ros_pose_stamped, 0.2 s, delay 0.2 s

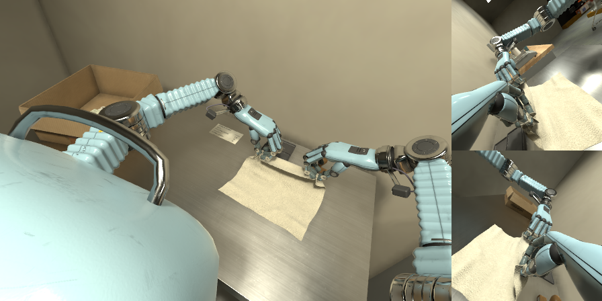R 645 -146 1006, -1 3 -100, 15 99 3, 1, tips 17 82 125, 24 98 127, 6 101 127, -11 96 123, -28 100 106. L 647 33 994, 2 -3 -100, -6 100 -4, 0, tips 16 -83 125, 25 -98 128, 6 -98 127, -11 -93 123, -27 -96 107. Camera 135 -91 1462, 66 33 -68, 51 -85 9
right_pose: {position: {x: 0.6448, y: -0.1457, z: 1.0061}, orientation: {x: -0.073, y: -0.997, z: -0.016, w: 0.005}}
right_gripper: {position: 0.0013}
right_thumb: {thumb_x: 0.0166, thumb_y: 0.0818, thumb_z: 0.1248}
right_index: {index_x: 0.0239, index_y: 0.0982, index_z: 0.1267}
right_middle: {middle_x: 0.0061, middle_y: 0.1009, middle_z: 0.1267}
right_ring: {ring_x: -0.0114, ring_y: 0.0964, ring_z: 0.1225}
right_little: {little_x: -0.0279, little_y: 0.0997, little_z: 0.1063}
left_pose: {position: {x: 0.6472, y: 0.0330, z: 0.9936}, orientation: {x: -0.032, y: 0.999, z: -0.017, w: 0.010}}
left_gripper: {position: 0.0000}
left_thumb: {thumb_x: 0.0159, thumb_y: -0.0833, thumb_z: 0.1250}
left_index: {index_x: 0.0246, index_y: -0.0983, index_z: 0.1275}
left_middle: {middle_x: 0.0063, middle_y: -0.0984, middle_z: 0.1273}
left_ring: {ring_x: -0.0113, ring_y: -0.0930, ring_z: 0.1225}
left_little: {little_x: -0.0274, little_y: -0.0961, little_z: 0.1067}

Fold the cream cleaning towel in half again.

right_pose: {position: {x: 0.6443, y: -0.1461, z: 0.9970}, orientation: {x: -0.075, y: -0.997, z: -0.017, w: -0.003}}
right_gripper: {position: 0.0000}
right_thumb: {thumb_x: 0.0163, thumb_y: 0.0829, thumb_z: 0.1236}
right_index: {index_x: 0.0242, index_y: 0.0970, index_z: 0.1264}
right_middle: {middle_x: 0.0061, middle_y: 0.0999, middle_z: 0.1267}
right_ring: {ring_x: -0.0115, ring_y: 0.0970, ring_z: 0.1226}
right_little: {little_x: -0.0279, little_y: 0.1002, little_z: 0.1062}
left_pose: {position: {x: 0.6474, y: 0.0339, z: 0.9856}, orientation: {x: -0.036, y: 0.999, z: -0.016, w: 0.018}}
left_thumb: {thumb_x: 0.0163, thumb_y: -0.0880, thumb_z: 0.1232}
left_index: {index_x: 0.0239, index_y: -0.0939, index_z: 0.1264}
left_middle: {middle_x: 0.0062, middle_y: -0.0969, middle_z: 0.1266}
left_ring: {ring_x: -0.0114, ring_y: -0.0939, ring_z: 0.1226}
left_little: {little_x: -0.0273, little_y: -0.0964, little_z: 0.1066}
